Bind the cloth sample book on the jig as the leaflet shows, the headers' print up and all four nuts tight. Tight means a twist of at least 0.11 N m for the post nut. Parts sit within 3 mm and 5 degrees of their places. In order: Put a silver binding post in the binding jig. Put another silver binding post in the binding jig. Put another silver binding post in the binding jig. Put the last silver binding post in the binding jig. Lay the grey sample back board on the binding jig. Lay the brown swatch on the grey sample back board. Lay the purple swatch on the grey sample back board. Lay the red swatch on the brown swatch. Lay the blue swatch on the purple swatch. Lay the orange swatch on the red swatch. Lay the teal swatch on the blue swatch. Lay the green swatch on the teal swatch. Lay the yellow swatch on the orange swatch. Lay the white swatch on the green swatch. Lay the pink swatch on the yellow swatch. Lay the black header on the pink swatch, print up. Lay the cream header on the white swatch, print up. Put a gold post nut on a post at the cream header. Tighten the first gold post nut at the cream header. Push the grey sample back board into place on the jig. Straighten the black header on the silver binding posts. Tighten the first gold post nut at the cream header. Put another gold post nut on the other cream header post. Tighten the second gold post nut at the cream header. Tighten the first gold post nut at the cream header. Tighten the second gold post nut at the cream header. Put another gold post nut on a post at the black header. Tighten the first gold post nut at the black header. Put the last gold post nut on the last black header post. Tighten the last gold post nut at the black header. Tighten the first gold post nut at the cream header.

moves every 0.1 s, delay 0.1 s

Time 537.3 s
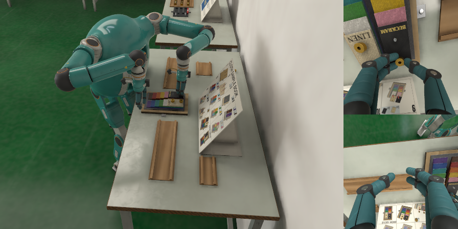C540 R462705513501600500511500599023t500479645i512519646m488520647e390662494 L512727568500600500531500595011t500515645i512487647m488487647e547673634

Lt500503500i500496500m500496500
hold
Lt500501500
Lt500501500i500497500m500498500
Lt500501500m500498500
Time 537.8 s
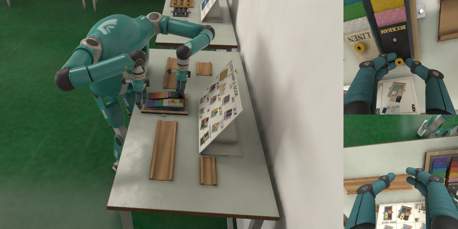C540 R462705513501600500511500599023t500479645i512519646m488520647e390662494 L512727568500600500531500595019t500518645i512482647m488482647e547673634

Lt500502501m500498500
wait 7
L500500499
hold
hold
hold
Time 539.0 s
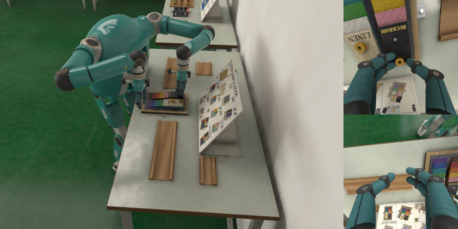C540 R462705513501600500511500599023t500479645i512519646m488520647e390662494 L512727568500600500531500595022t500520646i512481647m488481647e547673634

L500500500500489500500
L500500500500477500500
L499500500500465500500
L499499500500455500500
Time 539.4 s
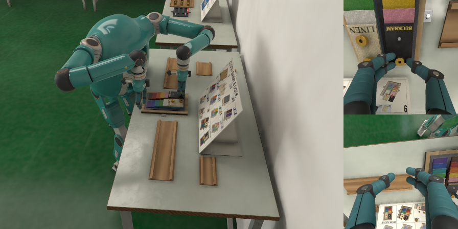C540 R462705513501600500511500599023t500479645i512519646m488520647e390662494 L512727568500600500508500600022t500520646i512481647m488481647e547673634

L499499500500450500500
L499499500500450500500
L499500499500450500500
L500500499500450500500
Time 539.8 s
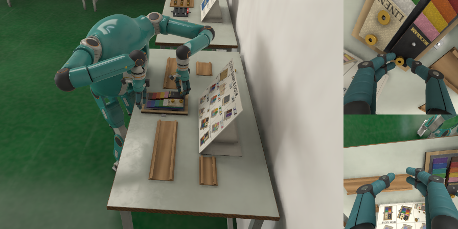C540 R462705513501600500511500599023t500479645i512519646m488520647e390662494 L511726568500600500438500578022t500520646i512481647m488481647e547673633

L500499499500450500500e500497500
L500499499500449500500
L500500499500449500500
L500501499500450500500
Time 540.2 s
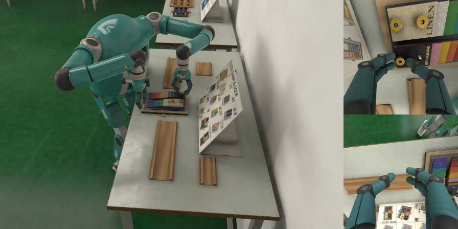C540 R462705513501600500511500599023t500479645i512519646m488520647e390661494 L511726567500600500401500513022t500520646i512481647m488481647e547673633

L500500499500450500500
L500500499500450500500
L500500500500450500500
L501499500500450500500
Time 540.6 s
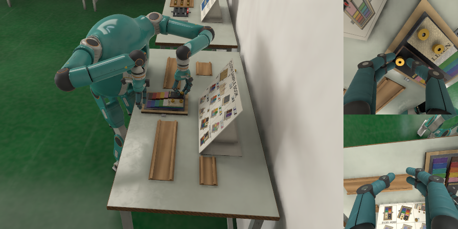C540 R462705513501600500511500599023t500479645i512519646m488520647e390661494 L511726567500600500419500441022t500520646i512481647m488481647e547673633

L501499500500449500500
L500500499500449500500
L500500500500450500500
L501500500500450500500
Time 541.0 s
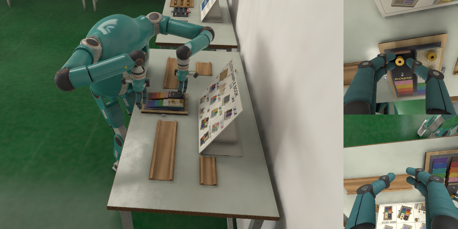C540 R462705513501600500511500599023t500479645i512519646m488520647e390661494 L511726567500600500483500401022t500520646i512481647m488481647e547674633

L501500500500450500500e500497500
L500500501500450500500
L500500501500450500500
L501500500500450500500
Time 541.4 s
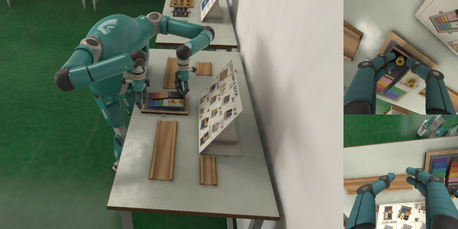C540 R462705513501600500511500599023t500479645i512519646m488520647e390661494 L512726567500600500556500417022t500520646i512481647m488481647e547674633

L501500500500450500500
L500501500501449500500
L500501500501449500500
L500500501500450500500
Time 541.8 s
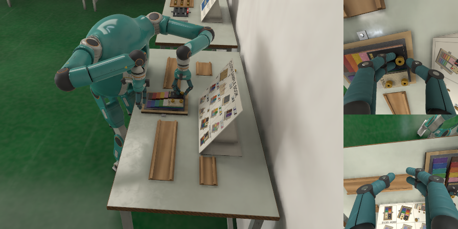C540 R462705513501600500511500599023t500479645i512519646m488520647e390661494 L512726567500600500598500479022t500520646i512481647m488481647e547674633

L500501501500450500500
L501502501500452500500
L500501501500461500500
L500501501500471500500
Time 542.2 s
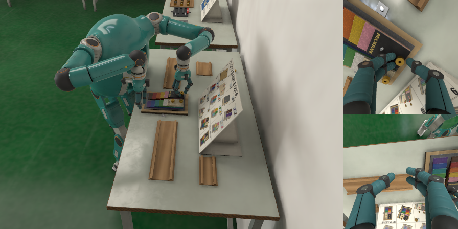C540 R462705513501600500511500599023t500479645i512519646m488520647e390661494 L512727567500600500587500550022t500520646i512481647m488481647e547675633

L500501501500484500500
L500500500
hold
Lt500495500i500504500m500504500
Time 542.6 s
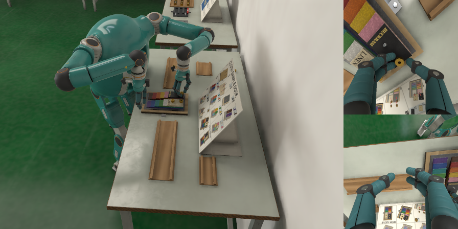C540 R462705513501600500511500599023t500479645i512519646m488520647e390661494 L512727568500600500575500566022t500520646i512481647m488481647e547676633

Lt500494500i500505500m500505500
Lt500494500i500505500m500505500
Lt500498500i500501500m500501500
Lt500495498i500503499m500503499
Lt500492496i500506497m500506497
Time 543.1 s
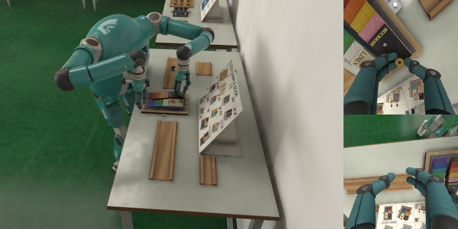C540 R462705513501600500511500599023t500479645i512519646m488520647e390661494 L512727568500600500575500566014t500515646i512484647m488485647e547676633

Lt500489495i500508497m500508497
hold
L500499500500502500500i500508497
L500499500500511500500i500507498m500507498
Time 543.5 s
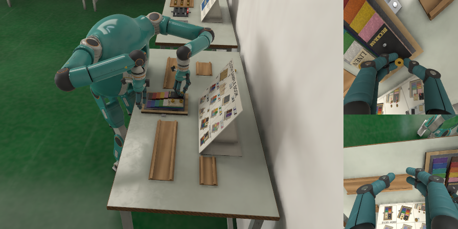C540 R462705513501600500511500599023t500479645i512519646m488520647e390661494 L512727568500600500575500566010t500513645i512486646m488486646e547676633

L500499500500522500500
L500499499500534500500
L500500499500545500500
L500500499500550500500
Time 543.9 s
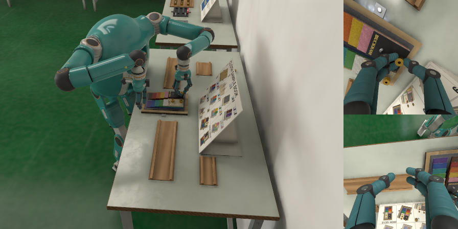C540 R462705513501600500511500599023t500479645i512519646m488520647e390661494 L512727567500600501595500531009t500513645i512487646m488487646e547676633

L500500499500550500500
L500500499500550500500
L500500499500550500500
L499500499500550500500e500495500
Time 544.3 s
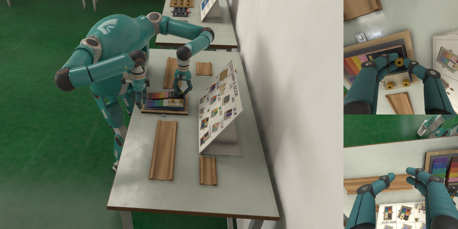C540 R462705513501600500511500599023t500479645i512519646m488520647e390661494 L512727567500600500590500456009t500513645i512487646m488487646e547675633

L499500499500551500500
L499500500500551500500
L499500500500550500500
L499500500500550500500
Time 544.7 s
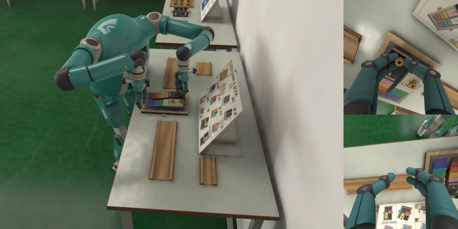C540 R462705513501600500511500599023t500479645i512519646m488520647e390661494 L512727567500600500534500406009t500513645i512487646m488487646e546674633

L499500500500550500500
L499500500500550500500
L499500501500551500500
L499500501500551500500
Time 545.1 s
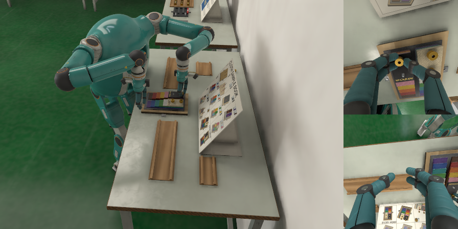C540 R462705513501600500511500599023t500479645i512519646m488520647e390661494 L511727567500600500460500409009t500513645i512487646m488487646e546674632

L499500501500550500500
L499500501500550501500
L500500501500550501500
L500500501500550500500
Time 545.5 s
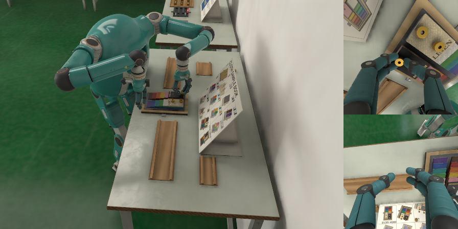C540 R462705513501600500511500599023t500479645i512519646m488520647e390661494 L511727567500600500407500462009t500513645i512487646m488487646e546674633

L500500502500550500500
L500500501500551500500
L500500501500551500500
L501501501500551500500
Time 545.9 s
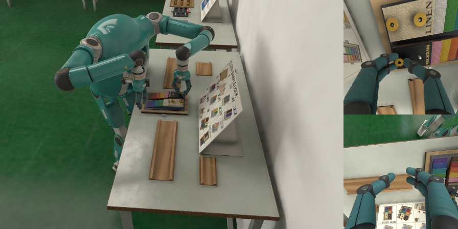C540 R462705513501600500511500599023t500479645i512519646m488520647e390661494 L511727568500600500407500537009t500513645i512487646m488487646e547673633

L501501501500550500500
L501501500500550500500
L501500500500551500500
L501500500500550500500
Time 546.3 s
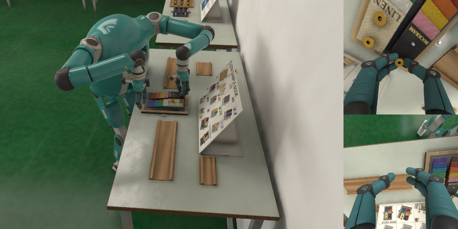C540 R462705513501600500511500599023t500479645i512519646m488520647e390661494 L511727568500600500459500591009t500513645i512487646m488487646e547673633

L501500500500548500500
L501500499501540500500
L501500499501529500500
L500500500500515500500
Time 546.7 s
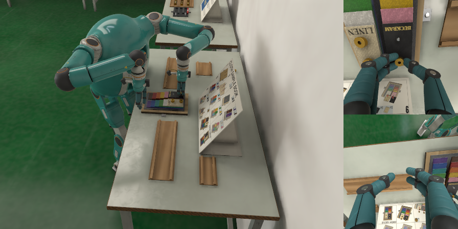C540 R462705513501600500511500599023t500479645i512519646m488520647e390661494 L512727568500600501523499597009t500513645i512487646m488487646e547673633

L500500500
L500500500500501500500
hold
hold
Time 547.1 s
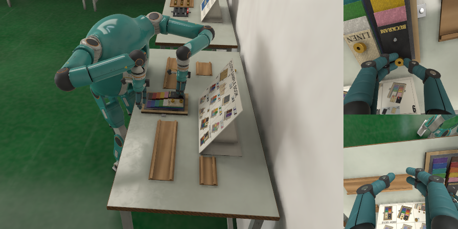C540 R462705513501600500511500599023t500479645i512519646m488520647e390661494 L512727568500600500531500595009t500513645i512487646m488487646e547673633

Lt500494498i500505498m500505498
Lt500498499i500502499m500502499
Lt500501500i500499500m500499500
Lt500502500i500498500m500498500
Lt500503500i500496500m500496500
Lt500503500i500496500m500496500
Lt500503500
hold
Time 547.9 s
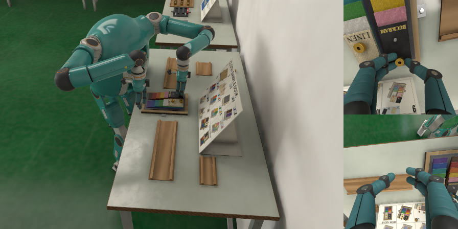C540 R462705513501600500511500599023t500479645i512519646m488520647e390661494 L512727568500600500531500595016t500517645i512484646m488484646e547673633

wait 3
L500499500
hold
L500500500m500499500
Lt500501500i500499500
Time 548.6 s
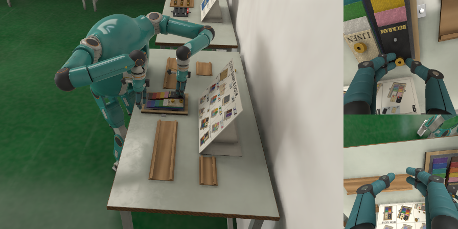C540 R462705513501600500511500599023t500479645i512519646m488520647e390661494 L512727568500600500531500595020t500519645i512482646m488482646e547673633

Lt500502500
L500499500
L500499500500498500500
L500499500500489500500
L500499500500478500500
L499499500500465500500e501497500
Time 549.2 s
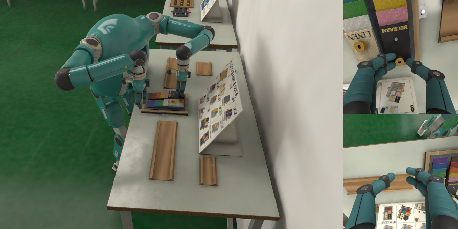C540 R462705513501600500511500599023t500479645i512519646m488520647e390661494 L512727568500600500524500597022t500520645i512481646m488481646e547673633

L499499500500455500500e501496500
L499499499500451500500
L499498499500450500500
L499499500500450500500
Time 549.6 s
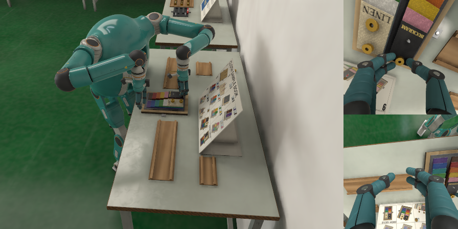C540 R462705513501600500511500599023t500479645i512519646m488520647e390662494 L511726568500600500462500593022t500520645i512481646m488481646e547672633

L500500500500449500500
L500500499500450500500
L500500499500450500500
L500500499500450500500
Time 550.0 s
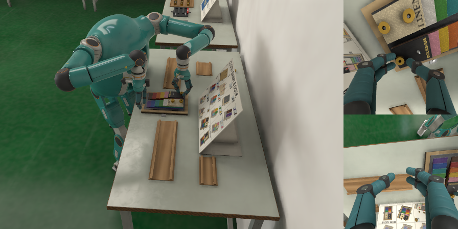C540 R462705513501600500511500599023t500479645i512519646m488520647e390662494 L511726568500600500409500541022t500520645i512481646m488481646e547672633

L500501499500449500500
L500501499500449500500
L500500500500450500500
L500500500500450499500
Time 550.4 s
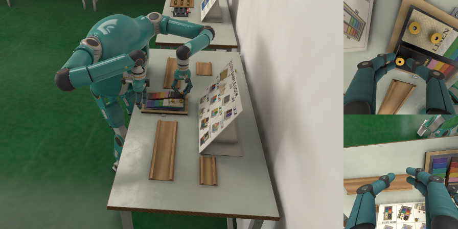C540 R462705513501600500511500599023t500479645i512519646m488520647e390662494 L511726567499600500406499465022t500520645i512481646m488481646e547673633

L500500500500450499500
L500500500500450500500e500497500
L501500500500449500500
L501500499500449500500
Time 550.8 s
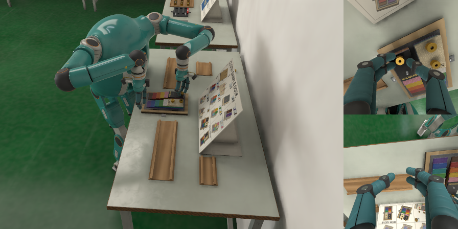C540 R462705513501600500511500599023t500479645i512519646m488520647e390662494 L511726567500600500456500410022t500520645i512481646m488481646e547673633

L501500499500450500500
L501500500500450500500
L500500500500450500500
L500500500500450500500
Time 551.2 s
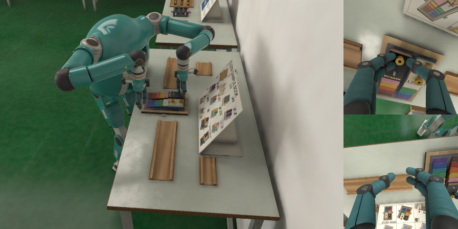C540 R462705513501600500511500599023t500479645i512519646m488520647e390662494 L512726567500600500531500405022t500520645i512481646m488481646e547673633

L501500500500449500500
L501501500500450500500
L501501500500450500500
L500501501500450500500
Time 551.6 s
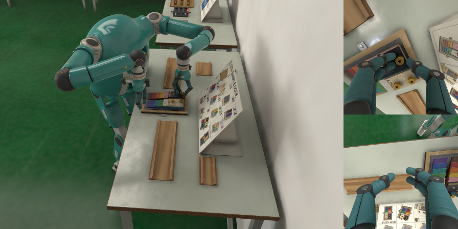C540 R462705513501600500511500599023t500479645i512519646m488520647e390662494 L512726567500600500588500453022t500520645i512481646m488481646e547674633

L500501501500450500500
L500500501500450500500
L500500501500451500500e500498501
L500501501500460500500e500497501
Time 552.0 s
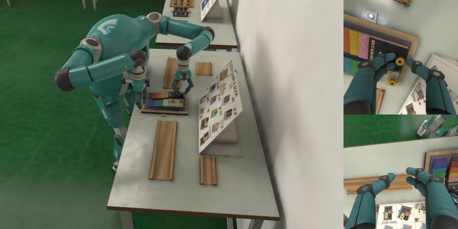C540 R462705513501600500511500599023t500479645i512519646m488520647e390662494 L512727567500600500596500527022t500520645i512481646m488481646e547674633

L500501500500472500500
L499501500500485500500
L499500500500495500500
hold
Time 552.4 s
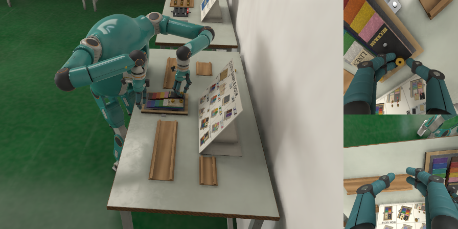C540 R462705513501600500511500599023t500479645i512519646m488520647e390661494 L512727567500600500575500566022t500520645i512481646m488481646e547674633

Lt500497500i500503500m500503500
Lt500496500i500504500m500504500
Lm500504500
Lt500496500i500504500m500504500
Lt500498500i500501500m500501500
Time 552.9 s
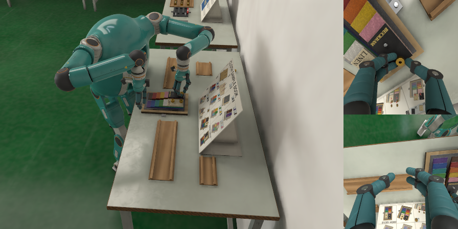C540 R462705513501600500511500599023t500479645i512519646m488520647e390661494 L512727567500600500575500566016t500517645i512484646m488484646e547674633

Lt500498499i500501499m500501499
Lt500494497i500504498m500504498
Lt500491496i500507497m500507497
Li500506498m500506498
Lm500506498
L500499500500502500500t500492497
L500500500500511500500
